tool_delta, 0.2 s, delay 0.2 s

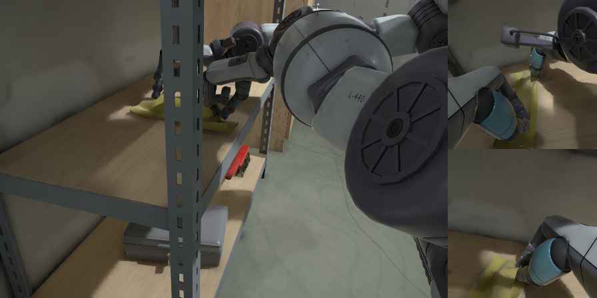R -150 271 824, -49 84 -25, -84 -37 40, 0, tips 19 47 154, 26 63 155, 9 56 79. L 3 275 731, -14 94 32, 98 17 -7, 0, tips 21 -48 152, 26 -66 154, 9 -56 79. Camera 757, 2 45 89, 100 -4 0

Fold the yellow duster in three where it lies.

R500500500t504521493i503482493m500500500 L500506496497504501504t501509501i498488501m500501514
